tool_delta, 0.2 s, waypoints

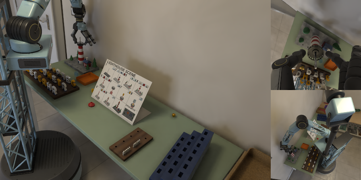R -421 732 1866, 1 100 -5, 96 -2 -28, 66, tips 0 -46 176, 30 118 163, 0 43 178, -30 115 165. Base. Camera 951, 4 54 84, 100 -8 0

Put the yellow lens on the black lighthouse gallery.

R493504483500500499501t500499500i500506495m500500500r500509493 B500500500
